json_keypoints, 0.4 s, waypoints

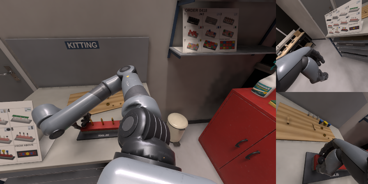R 459 -359 927, 0 0 -100, -18 -98 0, 33, tips 16 22 123, 26 71 125, 6 71 125, -13 40 66. L 451 301 1128, 0 0 -100, -96 29 0, 32, tips 17 -22 124, 26 -71 124, 6 -71 124, -13 -40 67. Base. Head -77 36. Camera 70 -85 1415, 18 -78 -59, -98 -22 0
{"right": {"points": [459.0, -358.7, 1046.9, 463.9, -333.1, 926.8, 454.3, -384.9, 927.0], "thumb": [16.3, 22.1, 123.2], "index": [25.7, 71.2, 124.7], "middle": [5.6, 71.4, 124.6], "ring": [-13.1, 40.2, 66.5]}, "left": {"points": [450.5, 301.1, 1248.2, 425.6, 308.2, 1128.1, 475.6, 293.0, 1128.2], "thumb": [16.6, -22.2, 123.6], "index": [25.7, -70.8, 124.3], "middle": [5.6, -71.2, 124.1], "ring": [-13.1, -40.0, 66.7]}, "base": [0.0, 0.0, 0.000], "head": [-1.349, 0.636]}

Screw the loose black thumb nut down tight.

{"right": {"points": [457.9, -358.5, 1046.9, 442.0, -337.3, 926.9, 474.5, -379.1, 926.9], "thumb": [16.3, 22.2, 123.3], "index": [25.5, 71.6, 124.8], "middle": [5.6, 71.7, 124.7], "ring": [-13.2, 40.2, 66.6]}, "left": {"points": [449.8, 301.0, 1248.4, 425.1, 308.1, 1128.3, 475.0, 293.0, 1128.5], "thumb": [16.8, -22.0, 123.6], "index": [26.0, -70.7, 124.3], "middle": [5.6, -71.0, 124.1], "ring": [-13.2, -40.1, 65.9]}}
